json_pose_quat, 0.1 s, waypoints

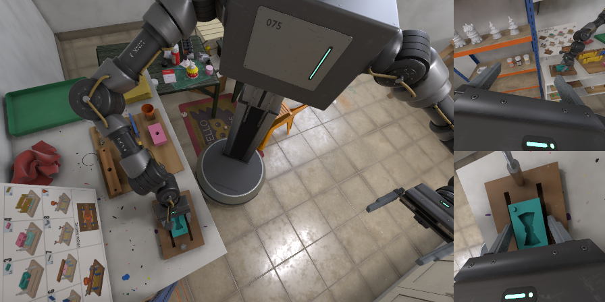R 560 -156 37, 32 25 -91, 61 -79 0, 72. L 464 329 452, 65 -71 -28, -75 -53 -39, 110. Camera 625 -62 862, -45 -1 -89, -30 94 14
{"right": {"position": [0.560, -0.156, 0.037], "rotation": [0.068, -0.926, -0.315, -0.195], "gripper": 0.072}, "left": {"position": [0.464, 0.329, 0.452], "rotation": [0.123, 0.649, -0.468, 0.587], "gripper": 0.110}}

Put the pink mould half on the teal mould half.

{"right": {"position": [0.557, -0.158, 0.062], "rotation": [0.069, -0.925, -0.319, -0.195]}, "left": {"position": [0.464, 0.328, 0.453]}}
